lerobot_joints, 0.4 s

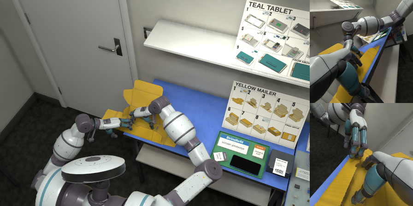R joints 99 27 -57 97 84 -77 -28, 728 58 822, 1 2 -100, 5 100 2, 106, tips 21 -5 153, 30 121 154, 6 121 155. L joints 51 36 -5 131 67 -73 -13, 627 145 841, 25 -31 -92, -56 73 -40, 85, tips 21 -5 153, 30 -110 155, 6 -111 154. Torso joints 279. Base. Camera -277 -493 2487, 56 25 -79, 34 -94 -6
{"right_j1.pos": 98.6, "right_j2.pos": 27.1, "right_j3.pos": -57.3, "right_j4.pos": 97.1, "right_j5.pos": 84.1, "right_j6.pos": -76.5, "right_j7.pos": -27.7, "right_grip.pos": 89, "right_thumb_x.pos": 21.4, "right_thumb_y.pos": -5.3, "right_thumb_z.pos": 153.4, "right_index_x.pos": 30.0, "right_index_y.pos": 120.6, "right_index_z.pos": 154.5, "right_middle_x.pos": 5.9, "right_middle_y.pos": 121.4, "right_middle_z.pos": 154.5, "left_j1.pos": 50.8, "left_j2.pos": 36.3, "left_j3.pos": -5.0, "left_j4.pos": 131.1, "left_j5.pos": 67.1, "left_j6.pos": -72.7, "left_j7.pos": -12.7, "left_grip.pos": 72, "left_thumb_x.pos": 21.2, "left_thumb_y.pos": -4.9, "left_thumb_z.pos": 153.2, "left_index_x.pos": 29.7, "left_index_y.pos": -110.3, "left_index_z.pos": 154.7, "left_middle_x.pos": 5.5, "left_middle_y.pos": -111.0, "left_middle_z.pos": 154.4, "t1.pos": 279.5, "forward.pos": 0.0, "left.pos": 0.0, "turn_left.pos": 0.0}

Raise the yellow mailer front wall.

{"right_j1.pos": 98.3, "right_j2.pos": 27.0, "right_j3.pos": -57.7, "right_j4.pos": 96.7, "right_j5.pos": 84.1, "right_j6.pos": -76.7, "right_j7.pos": -28.0, "right_grip.pos": 76, "right_thumb_x.pos": 22.4, "right_thumb_y.pos": -1.8, "right_thumb_z.pos": 153.8, "right_index_x.pos": 30.1, "right_index_y.pos": 120.2, "right_index_z.pos": 154.1, "right_middle_x.pos": 6.8, "right_middle_y.pos": 115.6, "right_middle_z.pos": 155.5, "left_j1.pos": 52.7, "left_j2.pos": 36.7, "left_j3.pos": -6.4, "left_j4.pos": 129.1, "left_j5.pos": 67.8, "left_j6.pos": -74.0, "left_j7.pos": -13.4, "left_grip.pos": 72, "left_thumb_x.pos": 21.2, "left_thumb_y.pos": -4.9, "left_thumb_z.pos": 153.2, "left_index_x.pos": 29.7, "left_index_y.pos": -110.1, "left_index_z.pos": 154.7, "left_middle_x.pos": 4.6, "left_middle_y.pos": -110.8, "left_middle_z.pos": 154.5, "t1.pos": 279.2, "forward.pos": 0.0, "left.pos": -0.1, "turn_left.pos": 0.0}
